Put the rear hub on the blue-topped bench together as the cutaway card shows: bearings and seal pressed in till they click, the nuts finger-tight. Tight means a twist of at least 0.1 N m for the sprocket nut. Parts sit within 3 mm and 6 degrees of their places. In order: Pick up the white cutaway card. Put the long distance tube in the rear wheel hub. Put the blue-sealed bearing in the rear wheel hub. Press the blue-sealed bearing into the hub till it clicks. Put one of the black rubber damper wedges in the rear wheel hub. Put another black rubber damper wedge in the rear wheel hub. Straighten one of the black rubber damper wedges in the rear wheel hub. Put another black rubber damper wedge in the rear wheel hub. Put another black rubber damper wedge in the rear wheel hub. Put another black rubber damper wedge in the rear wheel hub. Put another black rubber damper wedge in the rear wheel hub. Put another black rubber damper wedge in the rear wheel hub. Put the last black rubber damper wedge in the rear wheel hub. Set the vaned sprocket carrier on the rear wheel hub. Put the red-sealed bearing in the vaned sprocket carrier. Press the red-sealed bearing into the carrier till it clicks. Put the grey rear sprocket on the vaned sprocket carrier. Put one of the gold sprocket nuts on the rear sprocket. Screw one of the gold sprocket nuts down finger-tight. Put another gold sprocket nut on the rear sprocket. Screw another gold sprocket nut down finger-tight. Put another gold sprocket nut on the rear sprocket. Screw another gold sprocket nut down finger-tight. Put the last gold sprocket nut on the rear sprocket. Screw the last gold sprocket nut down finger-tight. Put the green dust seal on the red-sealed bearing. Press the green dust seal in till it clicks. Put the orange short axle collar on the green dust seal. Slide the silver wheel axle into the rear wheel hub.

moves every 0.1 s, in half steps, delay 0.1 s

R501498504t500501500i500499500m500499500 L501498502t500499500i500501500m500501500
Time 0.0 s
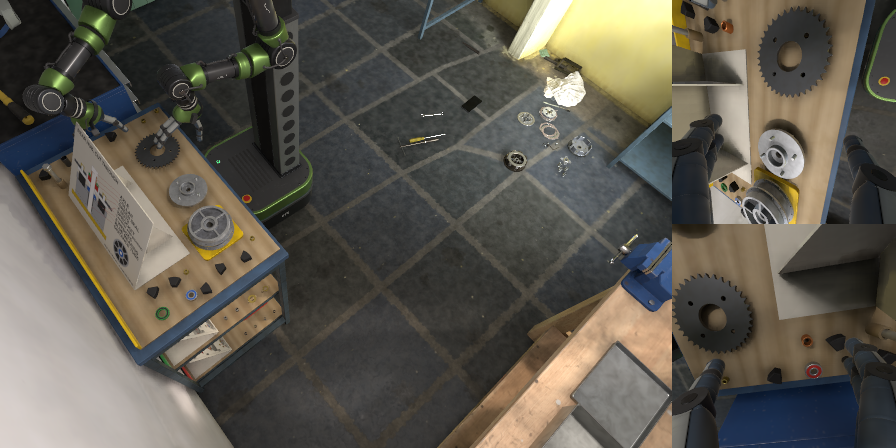C563 R337796467500600500421500438126t500425646i512574647m488574647e356717533 L397796470462588470569548554126t500575645i512426647m488426647e473750530

R497502503496500501500t500509500i500491500m500491500 Lt500491500i500509500m500509500
R488510503491502505500t500512500i500488500m500488500 Lt500488500i500512500m500512500
R476518505481504507500t500511500i500489500m500489500 Lt500489500i500511500m500511500
R465520508472506512500t500510499i500490499m500490499 Lt500489500i500511500m500511500
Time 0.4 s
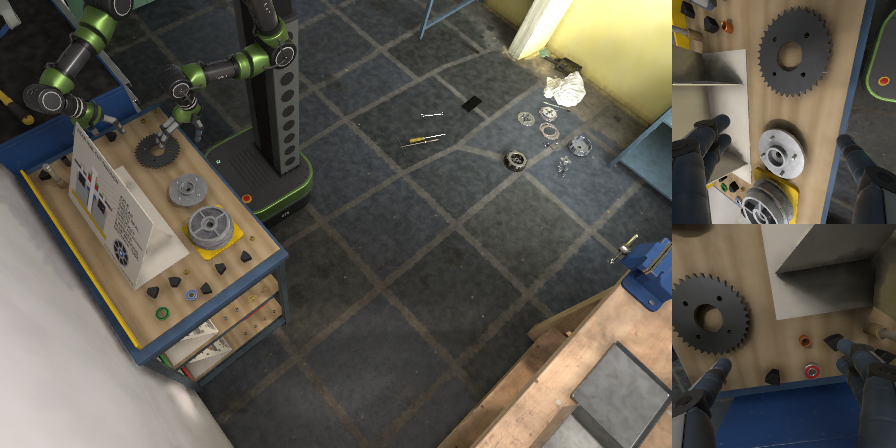C563 R335798467498600495421495439109t500436646i512562647m488562647e356720536 L397796470462588470569548554109t500564646i512437647m488437647e473750530

R464512512465506516500t500511500i500489500m500489500 L494496508497506503500t500489500i500511500m500511500
R469498517460506522500t500511500i500489500m500489500 L485492513494512508500t500489500i500511500m500511500
R485474519459504524500t500512500i500488500m500488500 L471486521489526511500t500489500i500511500m500511500
R496448522457504525500t500511500i500489500m500489500 L456480527485540515500t500489500i500511500m500511500
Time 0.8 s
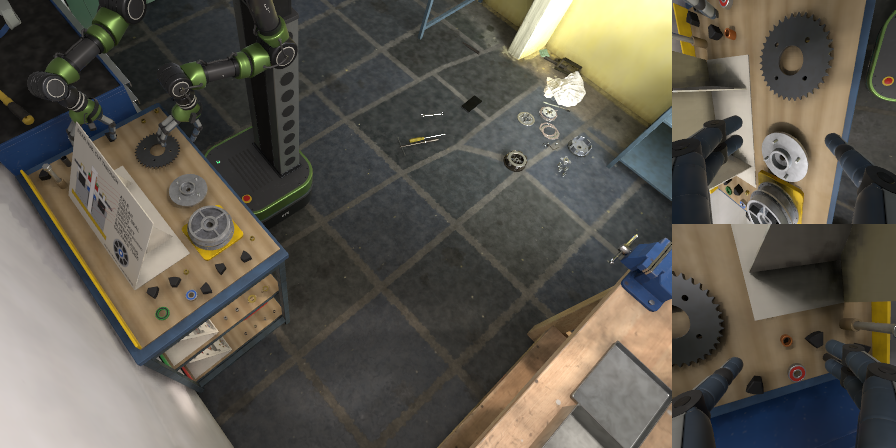C563 R329799468488596477420477444087t500447646i512551647m488551647e359731547 L395795471458586470570551550087t500553646i512449647m488449647e474750530

R509426531458504526500t500511500i500489500m500489500 L443472533483554513500t500489500i500511500m500511500
R519412547458504526500t500511500i500488500m500488500 L434468537480564510500t500496500i500503500m500503500
R530406569458502526500t500512500i500488500m500488500 L428466539478570504500t500487498i500510499m500510499
R538404589460498528500t500512500i500489500m500489500 L428468539477574498500t500496499i500503499m500503499
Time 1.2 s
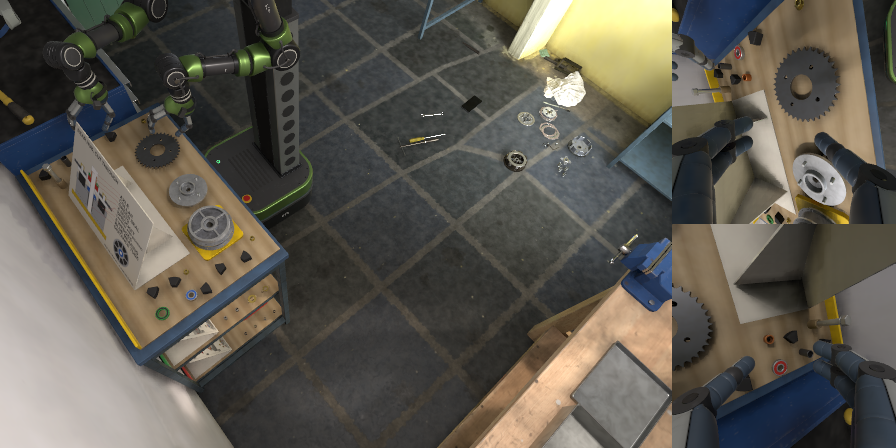C563 R331784475471582451426448457056t500463646i512536647m488536647e371747571 L383790477443579480579560514065t500541646i512459647m488459647e476750527

R540418613468496528500t500508499i500494499m500494499 L429468537477574492500t500487498i500511499m500511499
R537438631478496527500t500503500i500497500m500497500 L431468536476572488500t500504500i500498500m500498500
R530460643489496526500t500508498i500494499m500494499 L433470535475570484500t500505501
R519474650497496528500t500515496i500488498m500488498 L435470535474568480500
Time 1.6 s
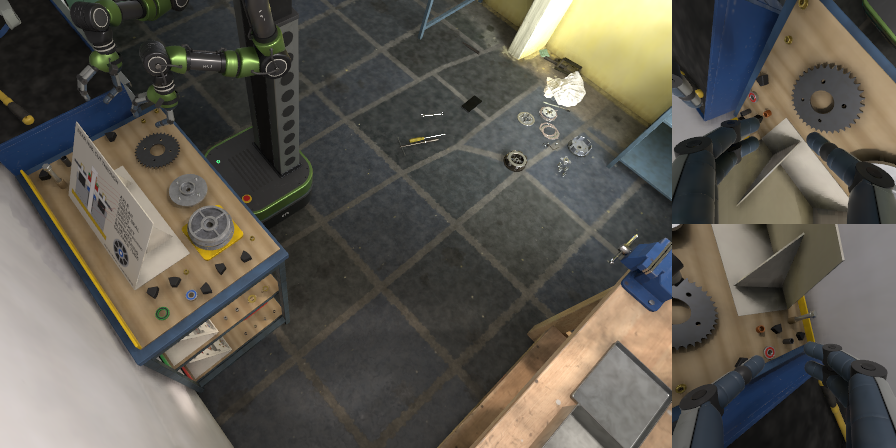C563 R337772493461569439436432465043t500470645i512530646m488530646e380753590 L372785483441581493579556474054t500535645i512464646m488464646e470752521

R516486651505496526500t500504500i500497500m500497500 L436470532471566479500
R514496652511494524500t500495502i500503501m500503501 L436470532471566477500
R514508652514494519500t500491502 L437472534471566477500
R512518653517494516500t500494501 L437470534470566475500
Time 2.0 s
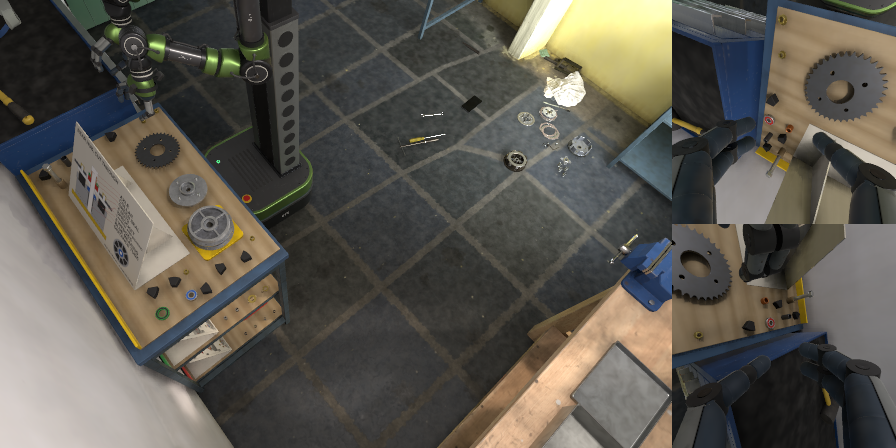C563 R339770520454564439448424461034t500475645i512526646m488526646e392752615 L360780489451587501566537435062t500540646i512461646m488461646e458753515

R507524643518496512500 L435470535472564473500
R501526630517498508500 L433468535472562468500
R501524606512502505500 L428466539473562464500
R501520579509502502500 L424464540477560461500
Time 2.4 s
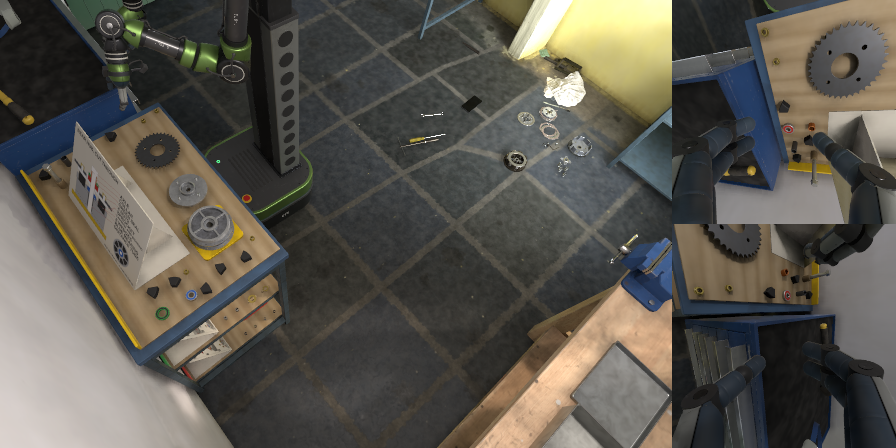C563 R340774547451567444454426452040t500471646i512528647m488528647e412743635 L347775496471596500536511407062t500540646i512461646m488461646e437752514

R503514549506502500500 L417464544480560458500
L411462546483558455500
L411462546483562463500
L419462544484566480500
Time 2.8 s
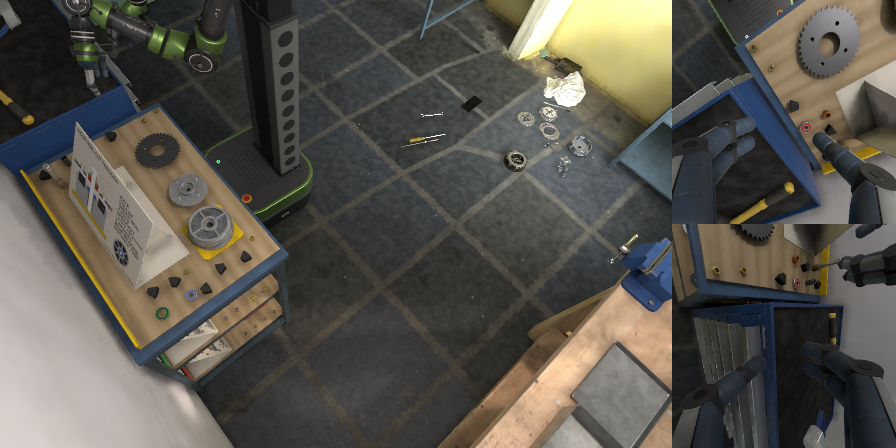C563 R340776553450568446454427450040t500471646i512528647m488528647e417741636 L334769503494600495505496400062t500540646i512461646m488461646e419747517

L428466541482570497500
L434466539483574505500
L436466539484574509500
L434466539484574511500
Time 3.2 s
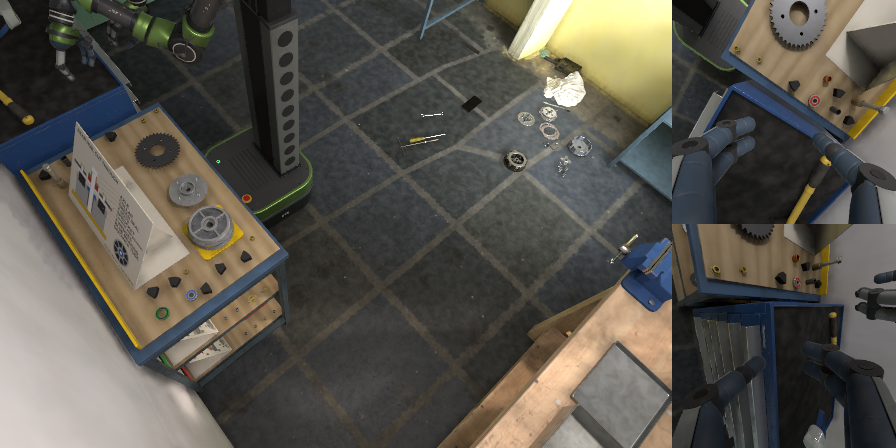C563 R340776553450568447453427450040t500471646i512528647m488528647e417741637 L319762511494599486457485411062t500540646i512461646m488461646e409742522

L430468540487574514500
L428468541488576516500
L426466541490576517500
L426464540490574517500
